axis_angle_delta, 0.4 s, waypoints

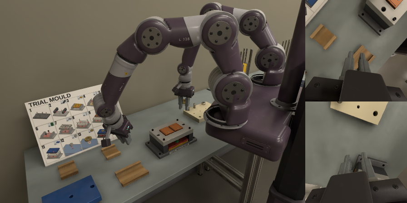R 410 -90 116, 0 1 -100, -97 -25 0, 26. L 393 335 148, 12 -39 -91, -96 -30 0, 14. Base. Camera -158 729 644, 63 -64 -44, -73 -68 -5

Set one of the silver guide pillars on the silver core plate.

right position: 4.9 -12.2 -3.3; rotation: -0.04 0.00 1.00 22.0
left position: 0.0 -0.1 0.0
base: 0.0 0.0 0.0
